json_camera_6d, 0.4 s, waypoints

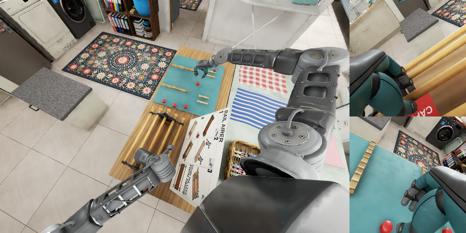R 176 -288 820, 0 42 91, -81 -53 25, 28, tips 15 25 124, 24 69 125, 6 68 125, -10 40 66. L -147 206 611, -8 39 92, 92 38 -8, 9, tips 15 -34 124, 24 -58 125, 6 -58 125, -10 -43 56. Base. Camera 1587, 0 -42 -91
{"right": {"position": [0.176, -0.288, 0.820], "rotation": [-0.589, 0.734, -0.339, -0.808, -0.535, 0.247], "gripper": 0.028, "thumb": [0.015, 0.025, 0.124], "index": [0.024, 0.069, 0.125], "middle": [0.006, 0.068, 0.125], "ring": [-0.010, 0.040, 0.066]}, "left": {"position": [-0.147, 0.206, 0.611], "rotation": [0.382, -0.839, 0.388, 0.921, 0.382, -0.080], "gripper": 0.009, "thumb": [0.015, -0.034, 0.124], "index": [0.024, -0.058, 0.125], "middle": [0.006, -0.058, 0.125], "ring": [-0.010, -0.043, 0.056]}, "base": [0.000, 0.000, 0.000]}

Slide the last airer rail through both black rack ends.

{"right": {"position": [0.176, -0.288, 0.820], "rotation": [-0.589, 0.733, -0.339, -0.808, -0.535, 0.247], "gripper": 0.028, "thumb": [0.015, 0.025, 0.124], "index": [0.024, 0.069, 0.125], "middle": [0.006, 0.068, 0.125], "ring": [-0.010, 0.041, 0.066]}, "left": {"position": [-0.149, 0.211, 0.611], "rotation": [0.384, -0.840, 0.385, 0.920, 0.383, -0.082], "gripper": 0.000, "thumb": [0.016, -0.056, 0.115], "index": [0.022, -0.046, 0.120], "middle": [0.006, -0.046, 0.119], "ring": [-0.010, -0.043, 0.056]}, "base": [0.000, 0.000, 0.000]}
